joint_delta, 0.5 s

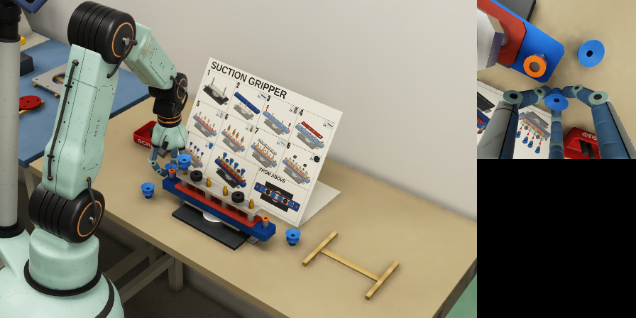R joints -26 6 125 -7 40 -75, 310 161 892, -1 0 -100, -28 96 0, 20, tips 0 -19 145, 16 10 145, -15 8 145. Torso joints 191. Base. Camera -428 -1112 1966, 49 65 -58, 81 -59 2

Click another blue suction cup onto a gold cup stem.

R517385429518684495485t500510496i488490493m511494494 B500500500
